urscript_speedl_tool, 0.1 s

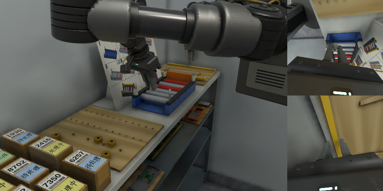R 281 367 1442, 3 100 6, -50 7 -86, 32. L 26 299 819, 30 91 27, -67 0 74, 17. Camera 1247, 0 38 92, 100 0 0

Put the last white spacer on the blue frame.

speedl(in_tool([0.000, 0.000, 0.000, 0.00, 0.00, 0.00]), a=5) # right
rq_move(181) # right
speedl(in_tool([-0.178, -0.041, 0.053, 0.42, 0.00, 0.95]), a=5) # left
rq_move(234) # left
